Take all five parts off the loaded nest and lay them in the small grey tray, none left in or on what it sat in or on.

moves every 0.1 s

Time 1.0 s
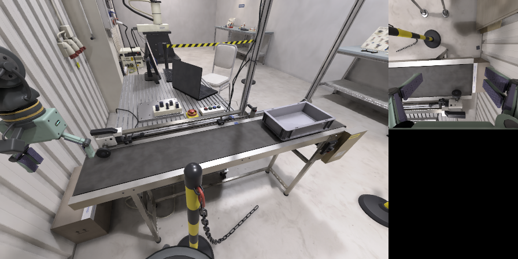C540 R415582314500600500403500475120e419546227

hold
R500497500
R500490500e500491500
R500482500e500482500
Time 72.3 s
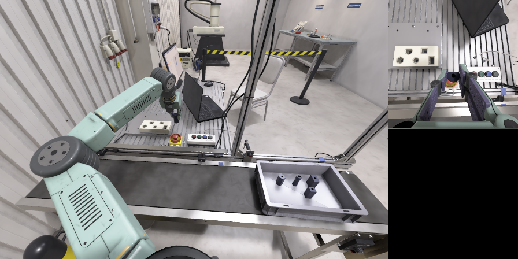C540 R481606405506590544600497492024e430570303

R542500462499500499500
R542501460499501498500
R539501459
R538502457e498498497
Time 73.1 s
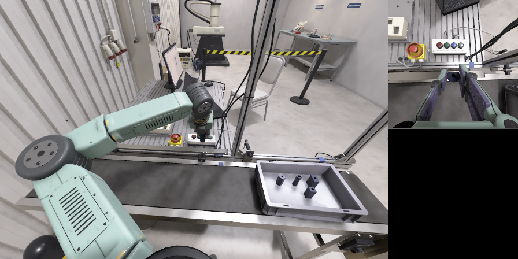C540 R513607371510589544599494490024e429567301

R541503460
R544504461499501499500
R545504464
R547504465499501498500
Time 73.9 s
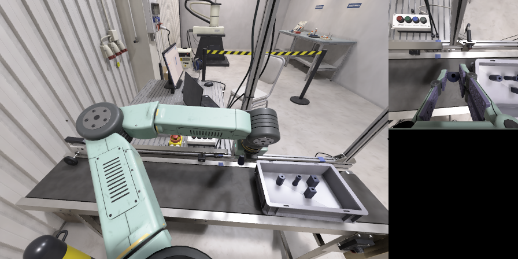C540 R551610342512589543599492489024e454556320

R552504476e554494525
R552503478499501498500
R553504477
R553504478
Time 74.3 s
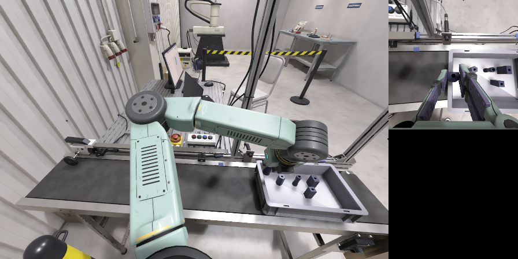C540 R574612332513590542599491488024e478554329

R549504479
R547503480500501498500
R536502485
R524501490
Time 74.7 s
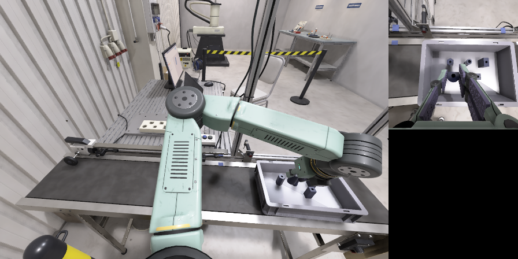C540 R592613324515589542599490488024e499553331

R512501495
R504500498
hold
R500500500
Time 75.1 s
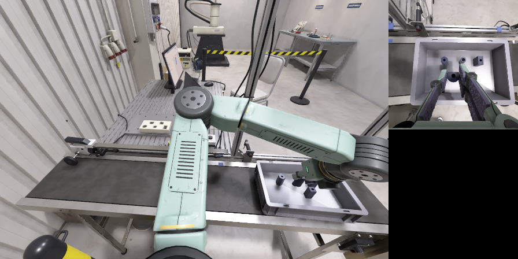C540 R596613323515589542599489488024e502553331

hold
hold
R501511500
R502523500
R503532499
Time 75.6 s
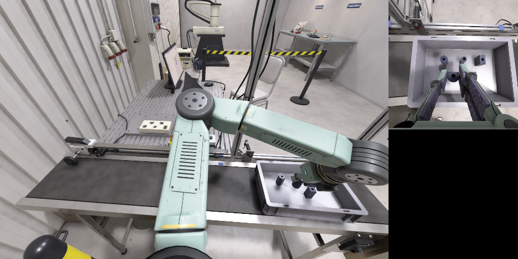C540 R596618323515589542599489488024e504555331

R504535499501500501500
R503532499
R502525500500500500500
R501517499
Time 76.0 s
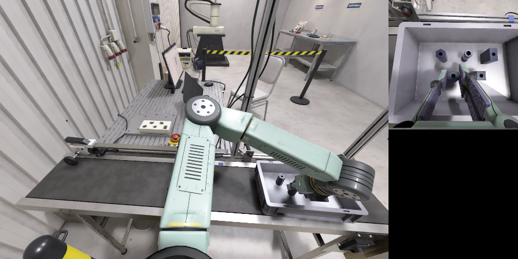C540 R597631323514589543599490488024e507560333

R501511500
R501506500
hold
hold
R500500500
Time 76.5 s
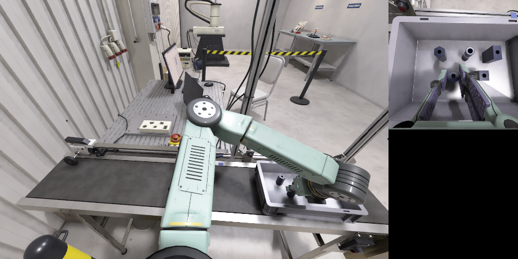C540 R598633322515589543599490488024e508562333

hold
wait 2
R500501501500500500519
hold
R500500500
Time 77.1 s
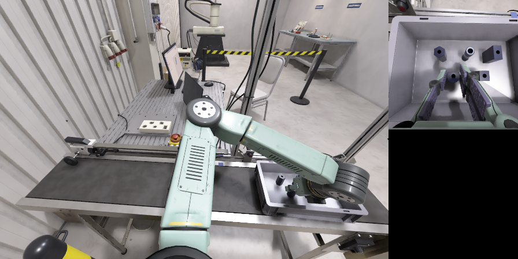C540 R598634323515589543599490488032e508562333

hold
hold
hold
R500496500
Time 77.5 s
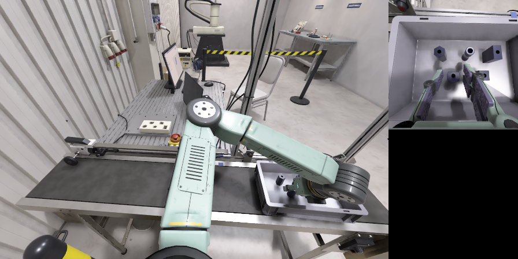C540 R598634322515589543599490488044e508562333

R499488500
R498477501
R497469501
R496462499
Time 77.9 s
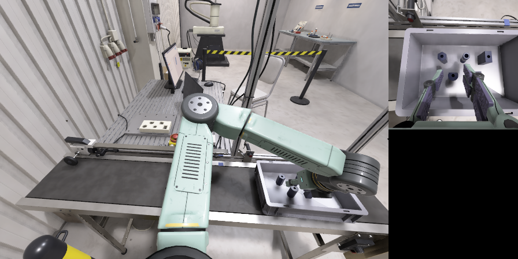C540 R597623323515589543599490488044e506558332

R495456495
R494453491e495491497
R494454487e499496499
R494463485e501493497
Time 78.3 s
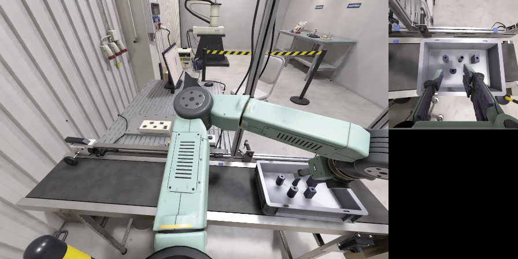C540 R594604318515589542599489487044e503553331

R496473488e502490496
R497483491e502492496
R499492496
hold
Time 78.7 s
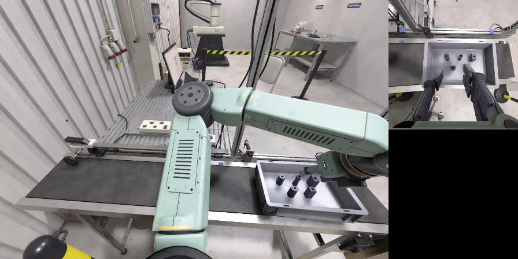C540 R593598315515589543599490488044e503549329

hold
hold
hold
hold
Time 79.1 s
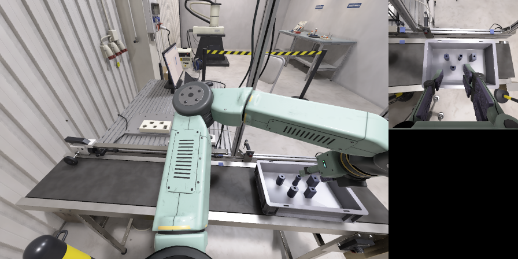C540 R593598315515589543599490488044e503549329

hold
hold
hold
hold
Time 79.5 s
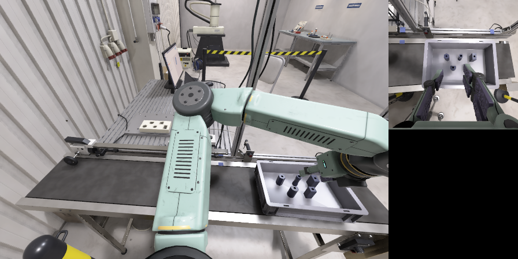C540 R593598315515589543599490488044e503549329

done
